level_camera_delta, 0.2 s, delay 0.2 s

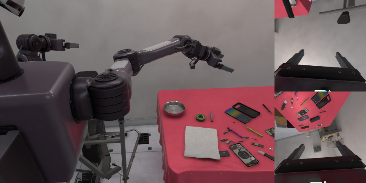R 403 475 966, 85 49 18, -9 -21 97, 110. L -361 311 947, 32 37 87, -94 0 35, 110. Camera 940, -5 53 85, 100 9 0

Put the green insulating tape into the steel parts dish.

R471525519479467518500 L500500500
